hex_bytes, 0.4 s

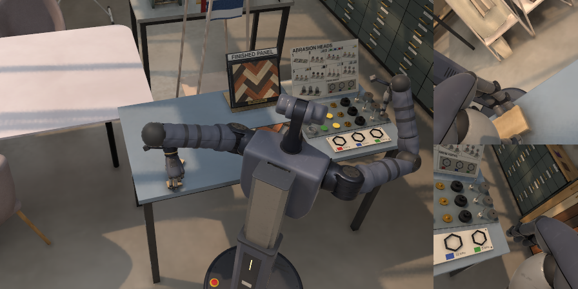R 788 1170 1399, 0 100 0, 47 0 88, 96, tips 15 -12 123, 21 106 124, 4 106 125, -13 107 122, -28 104 102. L -133 1504 1204, 0 100 0, -30 0 95, 31, tips 15 -23 124, 24 -69 125, 6 -69 125, -10 -40 62, -21 -39 56. Base. Camera 1530, 3 72 69, 100 -5 0

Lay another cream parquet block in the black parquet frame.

80080080080080080000080080080080080080080080080080080080080080080061B8A06687FB7FF8F5D5A8008008008008008008008008008018027E17F68007F4800800800
